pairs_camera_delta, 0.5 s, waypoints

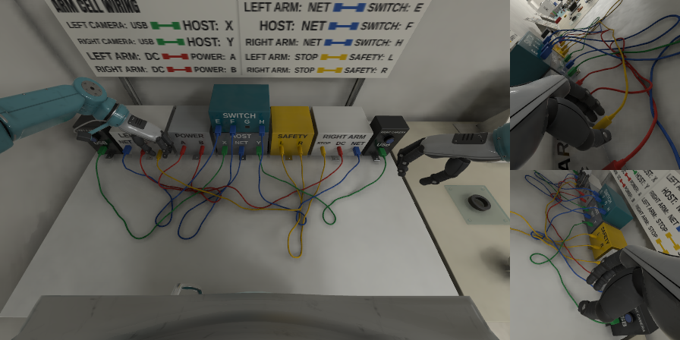R 358 11 449, 0 57 82, -76 -53 37, 28, tips 15 25 124, 24 68 125, 6 69 125. L -306 -55 639, 0 56 83, -100 0 0, 23, tips 15 -27 125, 24 -66 126, 7 -66 126. Base. Head 0 55. Camera 548, 0 -57 -82

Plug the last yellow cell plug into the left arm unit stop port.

R: position x=+0 y=+0 z=+0 grip=+1 thumb thumb_x=+0 thumb_y=+0 thumb_z=+0 index index_x=+0 index_y=+1 index_z=+0 middle middle_x=+0 middle_y=+0 middle_z=+0 | L: position x=-2 y=+6 z=+2 rotation rx=+2.5 ry=+0.7 rz=+0.1 grip=-11 thumb thumb_x=+0 thumb_y=-7 thumb_z=+0 index index_x=+0 index_y=+7 index_z=+0 middle middle_x=+0 middle_y=+6 middle_z=+0 | base forward=+0 left=+0 turn_left=+0.0 | head pan=+0.2 tilt=-0.1
